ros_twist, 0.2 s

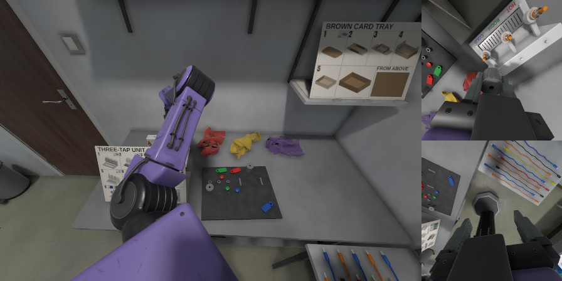R 392 -161 492, 0 0 -100, 0 -100 0, 94. L 326 689 221, 0 0 -100, -1 100 0, 40. Base. Head 53 45. Camera 99 66 782, 42 56 -71, 80 -60 0

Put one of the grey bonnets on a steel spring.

right_twist: {linear: {x: 0.000, y: 0.000, z: 0.000}, angular: {x: 0.00, y: 0.00, z: 0.00}}
right_gripper: {position: 0.094}
left_twist: {linear: {x: -0.229, y: 0.131, z: 0.021}, angular: {x: -0.02, y: -0.01, z: 0.60}}
left_gripper: {position: 0.032}
cmd_vel: {linear: {x: 0.000, y: 0.000}, angular: {z: 0.00}}
head: {pan: 0.00, tilt: 0.00}
